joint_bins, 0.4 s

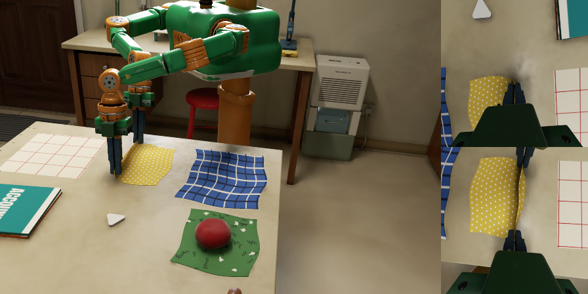R joints 86 -4 -101 86 -107 63 -131, 359 114 23, 21 28 -94, 72 -69 -5, 3. L joints 94 29 -115 59 95 -72 77, 478 233 24, 9 14 -99, 73 -68 -3, 3. Torso joints 722. Camera 796 1087 583, -53 -70 -48, -81 58 5

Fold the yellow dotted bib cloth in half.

145 107 141 127 139 149 142 19 161 165 115 179 132 126 135 0 127
